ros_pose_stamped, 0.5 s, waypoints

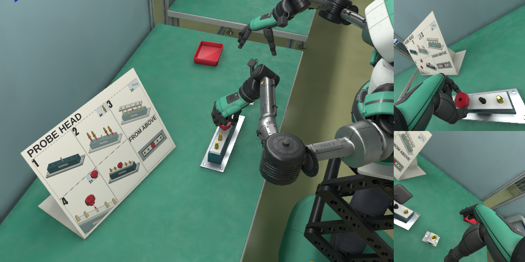R 486 -104 220, 0 0 -100, 100 0 0, 96, tips 15 -12 123, 21 106 124, 4 106 125, -13 107 122, -28 104 102. L 501 148 90, 2 -2 -100, -88 -48 -1, 21, tips 15 -22 124, 15 -71 125, 7 -45 63, -11 -43 56, -22 -42 51. Base. Camera 203 1074 1036, 28 -64 -71, -92 -40 0
right_pose: {position: {x: 0.4860, y: -0.1039, z: 0.2203}, orientation: {x: 0.707, y: 0.707, z: 0.000, w: 0.000}}
right_gripper: {position: 0.0960}
right_thumb: {thumb_x: 0.0149, thumb_y: -0.0120, thumb_z: 0.1231}
right_index: {index_x: 0.0211, index_y: 0.1056, index_z: 0.1242}
right_middle: {middle_x: 0.0039, middle_y: 0.1063, middle_z: 0.1253}
right_ring: {ring_x: -0.0126, ring_y: 0.1067, ring_z: 0.1216}
right_little: {little_x: -0.0282, little_y: 0.1043, little_z: 0.1022}
left_pose: {position: {x: 0.5008, y: 0.1482, z: 0.0898}, orientation: {x: 0.860, y: -0.511, z: 0.013, w: 0.002}}
left_gripper: {position: 0.0207}
left_thumb: {thumb_x: 0.0148, thumb_y: -0.0221, thumb_z: 0.1245}
left_index: {index_x: 0.0147, index_y: -0.0708, index_z: 0.1253}
left_middle: {middle_x: 0.0066, middle_y: -0.0448, middle_z: 0.0631}
left_ring: {ring_x: -0.0105, ring_y: -0.0427, ring_z: 0.0561}
left_little: {little_x: -0.0216, little_y: -0.0416, little_z: 0.0513}
base: {forward: 0.0000, left: 0.0000, turn_left: 0.000}

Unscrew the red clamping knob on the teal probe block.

right_pose: {position: {x: 0.4861, y: -0.1038, z: 0.2202}, orientation: {x: 0.707, y: 0.707, z: 0.000, w: 0.000}}
left_pose: {position: {x: 0.5007, y: 0.1475, z: 0.0897}, orientation: {x: 0.970, y: -0.241, z: 0.009, w: 0.001}}
left_gripper: {position: 0.0057}
left_thumb: {thumb_x: 0.0159, thumb_y: -0.0337, thumb_z: 0.1220}
left_index: {index_x: 0.0161, index_y: -0.0589, index_z: 0.1228}
left_ring: {ring_x: -0.0108, ring_y: -0.0430, ring_z: 0.0558}
left_little: {little_x: -0.0205, little_y: -0.0407, little_z: 0.0520}
base: {forward: 0.0002, left: 0.0000, turn_left: 0.000}
